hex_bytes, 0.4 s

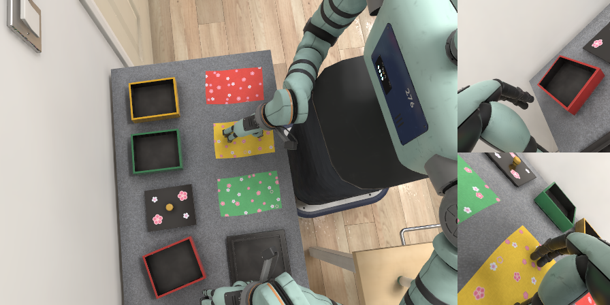R 27 903 237, 0 100 0, -99 0 -10, 65, tips 12 0 104, 18 78 106, 4 78 106. L -14 785 -128, 1 100 0, 97 -1 23, 81, tips 13 10 103, 18 -89 104, 3 -90 105. Base. Camera 918, -2 98 21, 100 2 0

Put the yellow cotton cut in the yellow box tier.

80580484180080080030B800800800800800800800800800800800800800800800000800800800800800800800800800800800800
